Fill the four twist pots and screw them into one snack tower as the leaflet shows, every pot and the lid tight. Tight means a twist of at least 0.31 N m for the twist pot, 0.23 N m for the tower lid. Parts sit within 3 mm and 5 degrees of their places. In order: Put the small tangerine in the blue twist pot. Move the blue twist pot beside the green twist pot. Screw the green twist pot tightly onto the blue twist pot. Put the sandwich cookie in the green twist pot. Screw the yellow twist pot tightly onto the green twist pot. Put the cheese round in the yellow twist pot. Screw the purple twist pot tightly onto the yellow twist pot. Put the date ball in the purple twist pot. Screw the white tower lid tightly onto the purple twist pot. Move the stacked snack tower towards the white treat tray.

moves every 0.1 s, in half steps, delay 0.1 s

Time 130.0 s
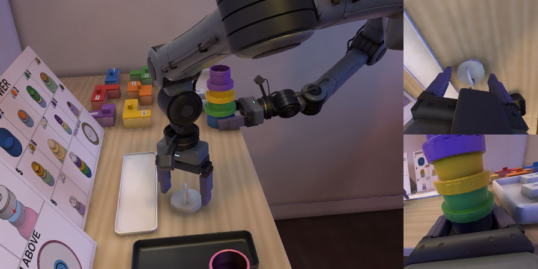C530 R509635507402508481481500598081e635604561 L490637418499600499590500456087e520526362

L502520499
L501512502
L501506502
hold
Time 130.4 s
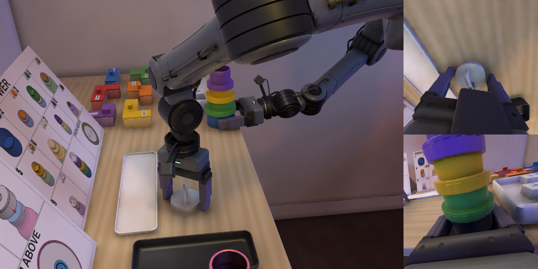C530 R509635507402508481481500598081e635604561 L491641417499600499590500456084e520528363

L500500500500500500497
L500500500
hold
hold
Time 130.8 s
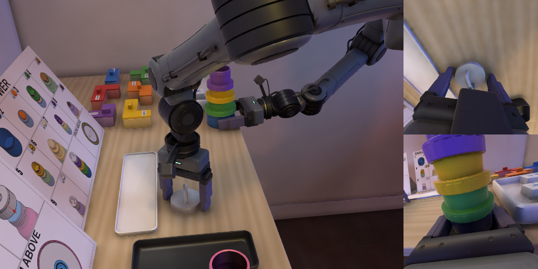C530 R509635507402508481481500598081e635604561 L491641417499600499590500456081e520528363

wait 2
L500500500500500500496
hold
L500500500500500500496
hold
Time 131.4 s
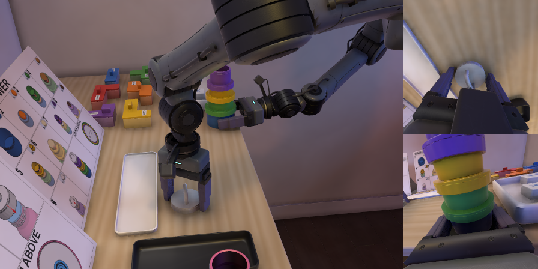C530 R509635507402508481481500598081e635604561 L491641417499600499590500456077e520528363

L500500500500500500496
hold
L500500500500500500496
hold
